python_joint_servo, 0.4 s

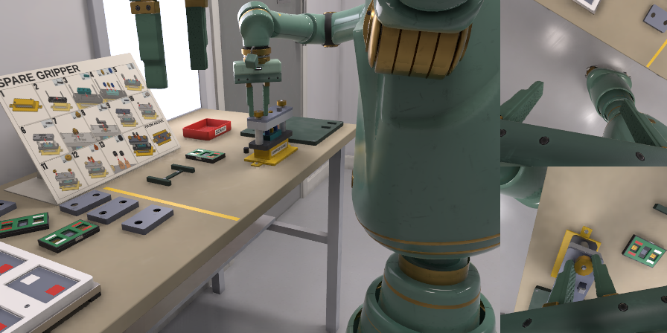R joints 78 59 -68 127 -139 122 93, 400 -249 125, 0 0 -100, 94 34 0, 24. L joints 16 131 11 125 162 -96 62, 338 334 323, 0 0 -100, 0 -100 0, 110. Torso joints 284. Base. Camera 118 826 400, 26 -90 -35, -96 -26 -4
right.servo_j([1.359, 1.037, -1.192, 2.220, -2.432, 2.131, 1.625])
right.gripper.move(0.024)
left.servo_j([0.280, 2.292, 0.188, 2.188, 2.836, -1.668, 1.080])
left.gripper.move(0.110)
torso.move(0.284)
base.move(0.000, 0.000, 0.000)

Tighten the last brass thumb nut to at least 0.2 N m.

right.servo_j([1.317, 1.026, -1.143, 2.218, -2.469, 2.172, 1.885])
right.gripper.move(0.014)
